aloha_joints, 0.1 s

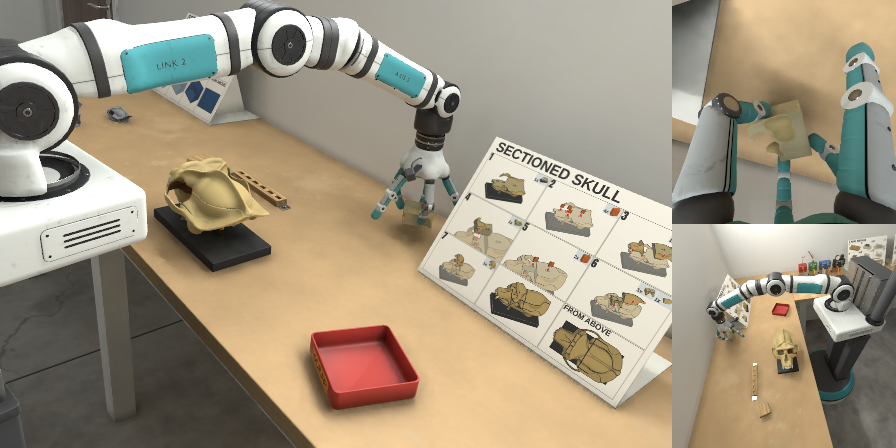R joints 12 73 39 0 67 -63, 787 -148 939, 0 0 -100, 62 79 0, 66, tips 0 -39 146, 99 -32 140, 23 31 146, -27 37 147, -100 -32 140. Torso joints 775. Base. Camera -185 -714 1461, 69 56 -46, 67 -74 11
[0.202, 1.272, 0.687, 0.002, 1.176, -1.108, 0.42, 0.000, -0.039, 0.146, 0.099, -0.032, 0.140, 0.023, 0.031, 0.146, -0.027, 0.037, 0.147, -0.100, -0.032, 0.140, 0.775, 0.000, 0.000, 0.000]

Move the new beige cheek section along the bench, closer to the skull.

[0.200, 1.260, 0.708, 0.001, 1.168, -1.088, 0.32, 0.000, -0.026, 0.141, 0.096, -0.031, 0.142, 0.016, 0.026, 0.144, -0.017, 0.023, 0.142, -0.100, -0.032, 0.140, 0.775, 0.000, 0.000, 0.000]
